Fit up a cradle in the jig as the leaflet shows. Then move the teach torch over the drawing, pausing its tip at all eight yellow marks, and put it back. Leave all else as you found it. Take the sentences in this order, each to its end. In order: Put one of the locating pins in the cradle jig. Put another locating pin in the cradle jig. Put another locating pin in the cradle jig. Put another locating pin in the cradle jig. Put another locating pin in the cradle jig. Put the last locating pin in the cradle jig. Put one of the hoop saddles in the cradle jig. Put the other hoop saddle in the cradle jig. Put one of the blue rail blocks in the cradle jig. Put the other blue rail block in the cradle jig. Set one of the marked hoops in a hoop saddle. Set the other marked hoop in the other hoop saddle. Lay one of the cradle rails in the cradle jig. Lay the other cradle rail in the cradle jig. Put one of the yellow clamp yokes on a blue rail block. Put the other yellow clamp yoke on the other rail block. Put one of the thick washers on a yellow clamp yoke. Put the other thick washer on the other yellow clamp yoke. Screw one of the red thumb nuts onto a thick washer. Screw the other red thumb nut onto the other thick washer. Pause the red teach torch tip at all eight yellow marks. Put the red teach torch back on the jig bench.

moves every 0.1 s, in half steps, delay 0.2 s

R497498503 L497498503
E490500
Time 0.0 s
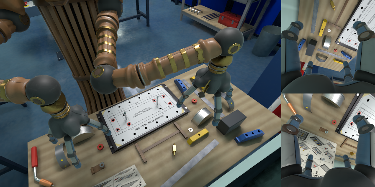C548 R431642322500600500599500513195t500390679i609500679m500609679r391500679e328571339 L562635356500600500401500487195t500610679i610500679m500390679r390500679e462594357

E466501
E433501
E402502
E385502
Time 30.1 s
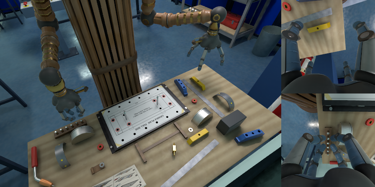C548 R398675374499600499471499404029t500476679i524500678m500524678r476500678e364588471 L599660465500600500415500552195t500610679i610500679m500390679r390500679e507605512

hold
hold
R498502499
R499502497
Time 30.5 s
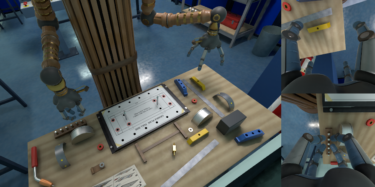C548 R398675374500600500471499404029t500476679i524500678m500524678r476500678e364588471 L599660465500600500415500552195t500610679i610500679m500390679r390500679e507605512

hold
hold
R503518499
R505536498
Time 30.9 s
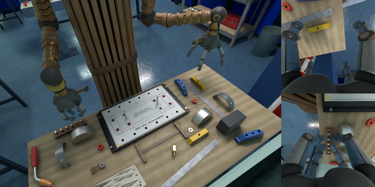C548 R398675374500600500471500404029t500476679i524500678m500524678r476500678e364588471 L599660465500600500415500552195t500610679i610500679m500390679r390500679e507605512

R506546497
R505550498
R504550500
R502546501e499506488
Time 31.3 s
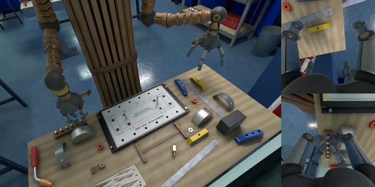C548 R399685374500600500471500404029t500476679i524500678m500524678r476500678e366590469 L599660465500600500415500552195t500610679i610500679m500390679r390500679e507605512

R500538500
R498528499
R498514499
hold
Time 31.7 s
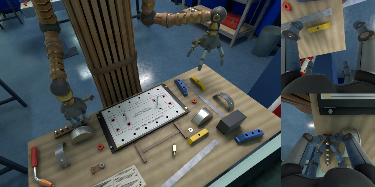C548 R400693374500600500471500404029t500476679i524500678m500524678r476500678e366591467 L599660465500600500415500552195t500610679i610500679m500390679r390500679e507605512

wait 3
Rt500506500i496500501m500496501r504500501
hold
Rt500506500i495500500m500495500r505500500
Rt500506499i494500499m500494499r506500499
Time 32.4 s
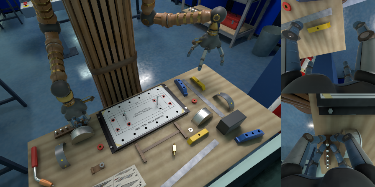C548 R400694374500600500471499404024t500479679i523500679m500523679r477500679e366592467 L599660465500600500415500552195t500610679i610500679m500390679r390500679e507605512

Rt500506500i494500500m500494500r506500500
Rt500505500i495500500m500494500r505500500
Rt500505500i494500500m500494500r506500500
Rt500500499i494500499m500499499r501500499
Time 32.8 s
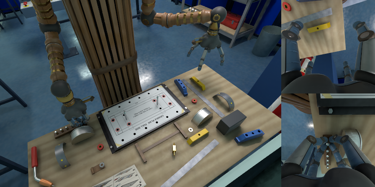C548 R400694374500600500471500404012t500486679i517500679m500517679r483500679e366592467 L599660465500600500415500552195t500610679i610500679m500390679r390500679e507605512

R499490502i494500500
R499474502t500507496i492500495m500489494r510500494
R506460501t500512494i487500491m500483491r517500491
R522452501t500513494i486500490m500483491r519500490
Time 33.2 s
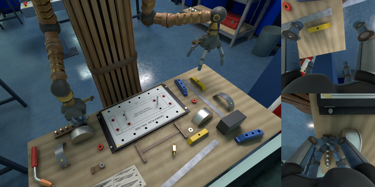C548 R400693374500600500471499404010t500486679i513500680m500516680r484500680e366591467 L599660465500600500415500552195t500610679i610500679m500390679r390500679e507605512

R549458502i485500490m500482490
R578474503t500513493i483500489m499480489r520500489
R595488501t500512494i485500491m499482490r518499490
R602496501t500511494i486500492m499483491r517499491e524526465
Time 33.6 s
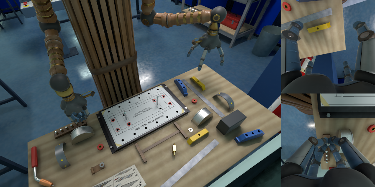C548 R407683374500600499471499404006t500489679i512500679m500514679r486500679e368592467 L599660465500600500415500552195t500610679i610500679m500390679r390500679e507605512

R602500501501498498500
R597500502i486500491
R589500503t500512493i483500490m499481489r519499489
R580502503t500511494i486500491m499483490r517499490
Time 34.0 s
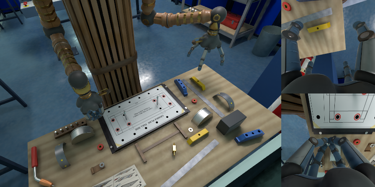C548 R430682375500600499472499404006t500489679i512500679m500514680r486500680e374598460 L599660465500600500415500552195t500610679i610500679m500390679r390500679e507605512

R558512502
R528528504
R506526501t500512493i484500490m498481489r519499489
R499512502t500514492i482500489m498479488r521499487
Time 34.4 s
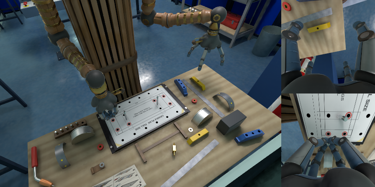C548 R446684375500600500472500404006t500489679i512500679m500514680r486500680e380601454 L599661465500600500415500552195t500610679i610500679m500390679r390500679e507605512

Rt500512493i484500490m498481489r519499489
Rt500511494i486500492m498483491r517499490
hold
hold
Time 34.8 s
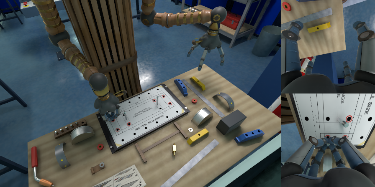C548 R446687375500600500472500404006t500489679i512500679m500514680r486500680e380601454 L599660465500600500415500552195t500610679i610500679m500390679r390500679e507605512

R501504503
R500506504
R499508502
R498510499
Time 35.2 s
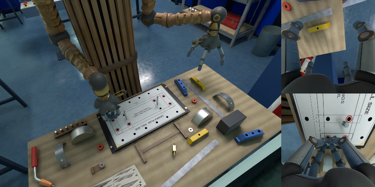C548 R446688376500600500472500404006t500488679i512500679m500514680r486500680e380601454 L599660465500600500415500552195t500610679i610500679m500390679r390500679e507605512

R500510500
R499508502
R497508501
R497510501
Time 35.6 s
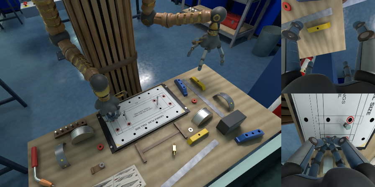C548 R447690376500600500472500404006t500488679i512500679m500514680r486500680e380602454 L599660465500600500415500552195t500610679i610500679m500390679r390500679e507605512

R497512501
R497512501m498483490
R499510502
R499508502
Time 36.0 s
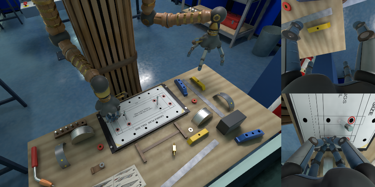C548 R446692376500600500472500404006t500488679i512500679m500514680r486500680e380602454 L599660465500600500415500552195t500610679i610500679m500390679r390500679e507605512

R496508503
R496508503t499512493i485500491m498482490r518499489
Rt499513492i483500489m498480488r520499487
Rt499515491i481500488m498478487r522499486
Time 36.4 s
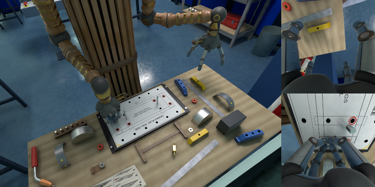C548 R446694376500600500472500404006t500489679i512500679m500514680r486500680e380602454 L599660465500600500415500552195t500610679i610500679m500390679r390500679e507605512

Rm498477486r523499485
Rt499515491i481500488
R498500499t499515491r523499486
hold
hold
